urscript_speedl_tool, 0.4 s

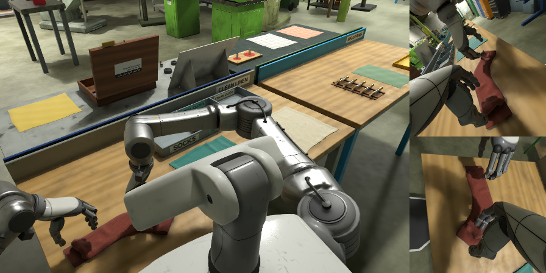R -156 673 587, 54 84 -6, -83 54 9, 49, tips 13 19 134, 25 83 135, 6 83 135, -11 84 131. L -366 685 508, 0 100 0, -71 0 -71, 69, tips 12 -8 134, 25 -93 135, 7 -94 136, -11 -94 132. Base. Camera 755, -1 58 82, 100 1 0

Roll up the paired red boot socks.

speedl(in_tool([0.000, -0.023, 0.010, -0.55, 0.00, 0.02]), a=5) # right
rq_move(135) # right
set_thumb([0.000, 0.000, 0.000]) # right
set_index([0.000, 0.000, 0.000]) # right
set_middle([0.000, 0.000, 0.000]) # right
set_ring([0.000, 0.000, 0.000]) # right
speedl(in_tool([0.000, 0.000, 0.000, 0.00, 0.00, 0.00]), a=5) # left
rq_move(86) # left
set_thumb([0.000, 0.000, 0.000]) # left
set_index([0.000, 0.000, 0.000]) # left
set_middle([0.000, 0.000, 0.000]) # left
set_ring([0.000, 0.000, 0.000]) # left
set_base([0.000, 0.000, 0.000])
